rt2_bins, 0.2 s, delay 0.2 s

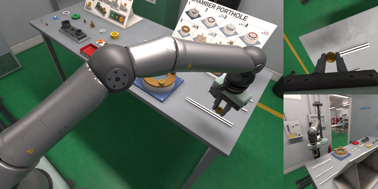R 650 -301 101, 1 0 -100, 25 97 0, 25. Base. Camera 174 -328 621, 50 41 -76, 66 -75 2

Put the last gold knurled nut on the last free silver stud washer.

0 134 154 129 127 129 185 228 128 128 128
